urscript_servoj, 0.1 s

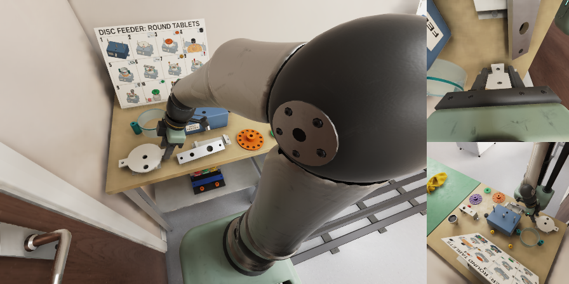R joints 25 -2 40 128 34 53 82, 363 189 29, -1 44 -90, -100 -3 0, 46. Torso joints 331. Base. Camera 4 128 486, 59 -18 -79, -29 -96 0
servoj([0.4335, -0.0395, 0.6942, 2.2354, 0.5989, 0.9176, 1.4339])
rq_move(149)
set_torso([0.331])
set_base([0.000, 0.000, 0.0000])

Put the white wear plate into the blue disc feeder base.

servoj([0.4325, -0.0359, 0.6949, 2.2388, 0.5987, 0.9100, 1.4332])
